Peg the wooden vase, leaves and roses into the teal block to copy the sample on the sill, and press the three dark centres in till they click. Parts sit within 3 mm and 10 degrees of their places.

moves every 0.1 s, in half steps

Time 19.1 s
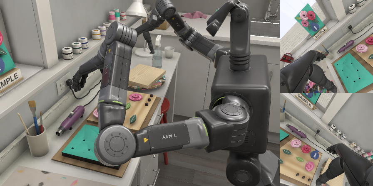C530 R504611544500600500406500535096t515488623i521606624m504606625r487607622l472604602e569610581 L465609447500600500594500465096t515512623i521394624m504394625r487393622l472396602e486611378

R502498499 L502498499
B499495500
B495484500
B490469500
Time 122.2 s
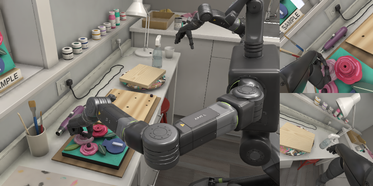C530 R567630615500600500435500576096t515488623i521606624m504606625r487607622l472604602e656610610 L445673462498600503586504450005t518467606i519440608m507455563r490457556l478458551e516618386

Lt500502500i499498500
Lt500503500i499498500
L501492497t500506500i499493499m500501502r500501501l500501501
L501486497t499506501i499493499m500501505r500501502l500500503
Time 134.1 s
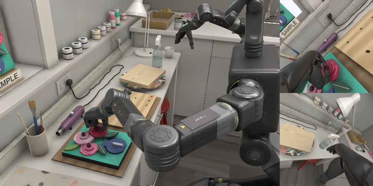C530 R567630615500600500435500576096t515488623i521606624m504606625r487607622l472604602e655610610 L459671472494600503586506450004t517467606i518441608m506455562r490457556l478458551e516620386

L499504498
hold
L501504497
hold
L501502497t501496498i501505497
L501500497t500501500i500501500
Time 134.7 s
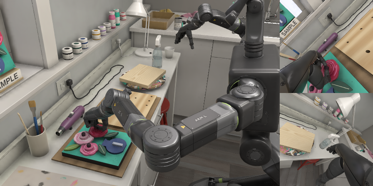C530 R567630615500600500435500576096t515488623i521606624m504606625r487607622l472604602e656610610 L459671472495600503586506450004t517467606i518441608m506455562r490457556l478458551e516620386

L501498497i500499500
Lt500502500i500499500
Lt500503501i500498500
Lt500503500i500497500
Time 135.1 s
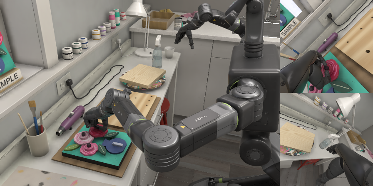C530 R567630615500600500435500576096t515488623i521606624m504606625r487607622l472604602e656610610 L459671471495600503586506450007t517469606i518439608m506455562r490457556l478458551e516620386

L500496500t500509501i499490499m500501504r500501504l501502502
L500492500t499515500i498486499m500502507l500501503
L502482499t498516502i498485500m500502507r500503504l501502505
L501472497t499508501m500500506r500501505l500501504
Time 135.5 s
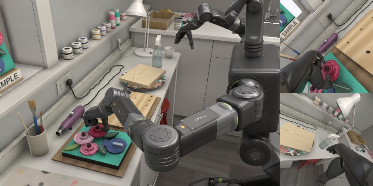C530 R567630615500600500435500576096t515488623i521606624m504606625r487607622l472604602e656610610 L459670472495600503586506450027t516483607i516425608m506457569r490459560l478460554e516620386

L501456497i499496501m500500505r500501505
L503438496r500500504l500500502
L509424491m500500502l500500502
L516410486t500499500
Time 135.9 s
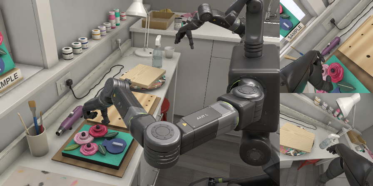C530 R567630615500600500435500576096t515488623i521606624m504606625r487607622l472604602e656610610 L459658471494600503586506450032t515486608i516421609m506457574r490460565l478460558e516616385

L526410476r500500501l500500501e514462478
L540416463l501500501
L555436452
L565458441
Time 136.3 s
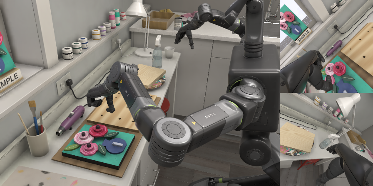C530 R567630615500600500435500576096t515488623i521606624m504606625r487607622l472604602e656610610 L467641464494600503586507450031t515485608i516421609m506457574r490460566l479460559e521609378

L569478436
L567490440
L556498449
L542500463l500501500
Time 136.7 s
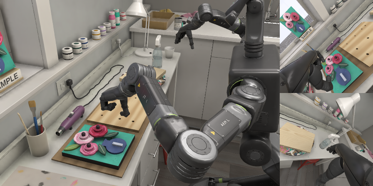C530 R567630615500600500434500576096t515488623i521606624m504606625r487607622l472604602e656610610 L480638452494600503586507450031t515485608i516421609m506457574r490460566l479460559e533610366

L528500476
L516500486
L507500492
hold
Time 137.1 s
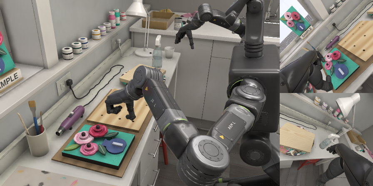C530 R567630615500600500435500576096t515488623i521606624m504606625r487607622l472604602e656610610 L484638448494600503586506450031t515485608i516421609m506457574r490460566l479461559e537610363

hold
hold
hold
hold
